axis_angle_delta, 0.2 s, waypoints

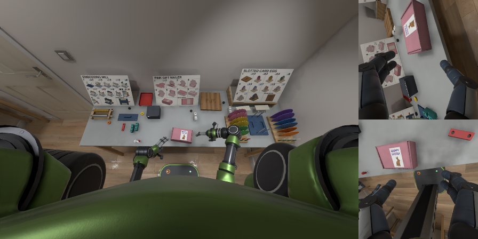R 359 -184 195, 10 33 -94, -14 -93 -34, 92, tips 0 -56 145, 12 54 147, -12 54 147. L 321 118 136, 60 -52 -61, -51 35 -79, 92, tips 0 55 146, 12 -54 146, -12 -53 147. Base. Head 0 64. Camera 93 0 1048, 43 0 -90, 0 -100 0

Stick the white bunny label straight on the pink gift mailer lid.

done
